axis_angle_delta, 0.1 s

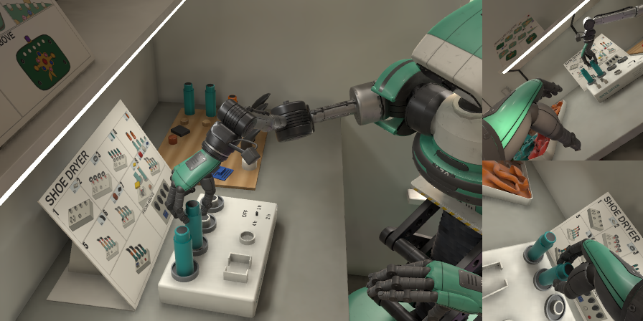R 718 -168 152, 1 0 -100, 100 -9 1, 28, tips 14 25 124, 23 67 125, 5 68 125, -10 43 56, -22 42 51. L 553 246 192, 41 -46 -79, -53 59 -62, 96, tips 15 12 123, 21 -106 124, 4 -106 125, -13 -107 122, -28 -104 102. Base. Camera 1053 578 806, -43 -72 -54, -86 51 1

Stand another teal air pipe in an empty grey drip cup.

right position: -0.1 0.0 -0.6; gripper: 1.3; thumb: 0.1 2.5 -0.8; index: -0.2 -1.3 -0.4; middle: 0.0 -1.5 -0.6; ring: 0.0 0.0 0.0; little: 0.1 0.0 0.0
left position: 0.0 0.0 0.0
base: 0.0 0.0 0.0
